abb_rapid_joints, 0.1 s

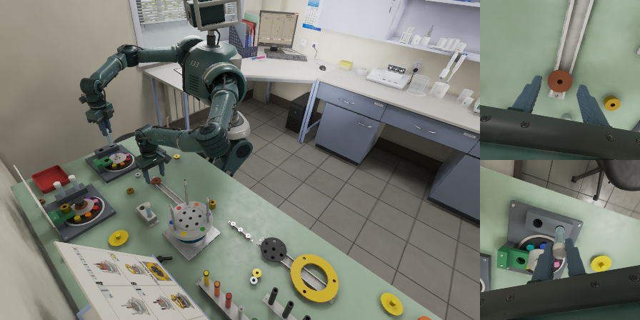R joints 91 7 -98 69 -86 83 97, 521 2 121, 0 0 -100, -58 -81 0, 18. L joints 82 65 -104 120 76 -73 -8, 369 272 35, 1 0 -100, 91 41 1, 56. Torso joints 384. Base. Camera 387 1051 739, -36 -69 -63, -91 41 7
T_ROB_R: MoveAbsJ [90.9,7.4,-97.5,68.8,-86.3,83.5,96.6], vmax, fine, tool0;
T_ROB_R: g_MoveTo 18.4;
T_ROB_L: MoveAbsJ [81.7,65.1,-103.8,119.7,75.6,-73.1,-8.5], vmax, fine, tool0;
T_ROB_L: g_MoveTo 56.1;
Set_torso [384.5];
Set_base [0.0,0.0,0.0];

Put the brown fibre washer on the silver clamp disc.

T_ROB_R: MoveAbsJ [90.8,7.6,-97.8,69.3,-86.7,82.9,97.0], vmax, fine, tool0;
T_ROB_R: g_MoveTo 0.0;
T_ROB_L: MoveAbsJ [81.0,64.8,-104.1,119.2,74.9,-72.4,-8.4], vmax, fine, tool0;
Set_base [0.0,0.2,0.0];
